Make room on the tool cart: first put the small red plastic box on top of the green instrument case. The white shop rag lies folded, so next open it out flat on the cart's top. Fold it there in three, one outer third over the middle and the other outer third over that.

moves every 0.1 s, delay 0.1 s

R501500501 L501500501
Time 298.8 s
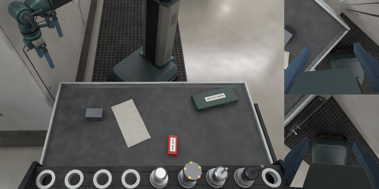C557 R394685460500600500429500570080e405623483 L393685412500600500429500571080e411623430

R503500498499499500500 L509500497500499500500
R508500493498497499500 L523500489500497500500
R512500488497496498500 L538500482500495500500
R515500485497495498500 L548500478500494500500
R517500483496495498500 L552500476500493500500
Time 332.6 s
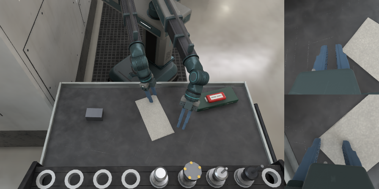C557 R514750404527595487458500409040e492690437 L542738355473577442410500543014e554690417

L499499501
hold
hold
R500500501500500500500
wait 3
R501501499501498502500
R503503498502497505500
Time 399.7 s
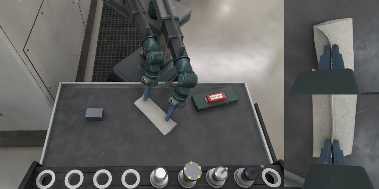C557 R504748400484592465425466444002e506690447 L528747371472592471428460443002e543690414

R505500506497498491532 L505500505511503508532
R507500507498498488500 L507500506516504509500
R508500508499497486540 L508500508519504507540
R509501507501497486526 L508500508520504503528
R509500507503497487514 L508500509518504499515
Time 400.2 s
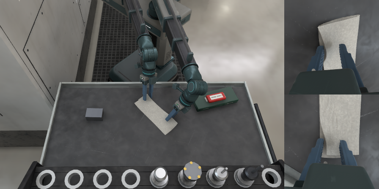C557 R507748403504593462422479441043e497690452 L532748374460592498429468437042e552690398

R513499508502498490500 L511500510513503497500
R515497509500499493500 L513498512509502499500
R516494507495500496500 L513494511505500504500
R513491505490500497500 L510491508502500509500
R508493503 L506493505
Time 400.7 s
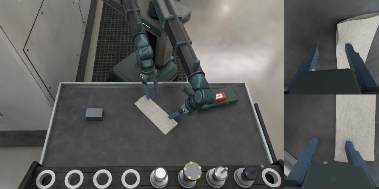C557 R515746406518590460421489440050e497690458 L538746379459589517427479435049e560690393

R502497501497500500503 L501497502500500502503
R500499500499500500500
L500500501
R499500501
hold
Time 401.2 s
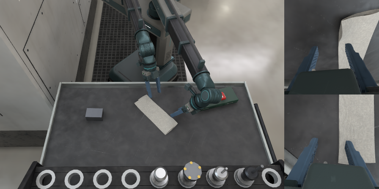C557 R516745407519588456421487440053e498690459 L539745379455588518428476435052e561690393

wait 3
R500500501
hold
hold
R500498501 L499498501
R500492501e501492499 L499492501e500492500
R500483501e501484500 L500483501e501484500
R500476501e500479501 L500475501e503479500
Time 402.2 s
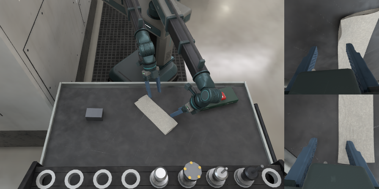C557 R516743407519588456421487440053e498687459 L539743379455588518428476435052e561687393

R500472501e499478503 L500472501e504478499
R500473501e499479502 L500473501e503479499
R500475501e500479500 L500474501e501479500
R500479501e501479497 L500479501e498479501
R500487501e502485496 L500487501e497485502
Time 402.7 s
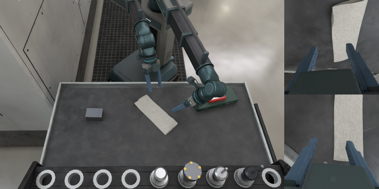C557 R516730407519587455421486440053e498674460 L539730379454587518428476435052e562674393

hold
hold
hold
R499500501
hold
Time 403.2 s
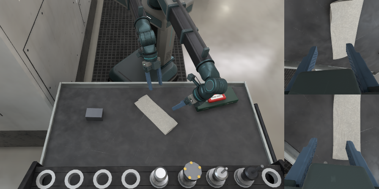C557 R516728407519588456421487440053e498673459 L539728379455588517428476435052e561673393

hold
hold
hold
hold
hold
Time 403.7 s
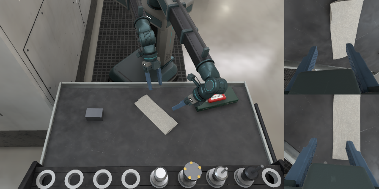C557 R516728407519588456421487440053e498673459 L539728379455588518428476435052e561673393

hold
hold
hold
hold
hold
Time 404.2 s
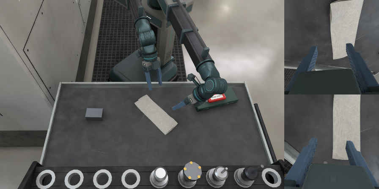C557 R516728407519588456421487440053e498673459 L539728379455588518428476435052e561673393

done
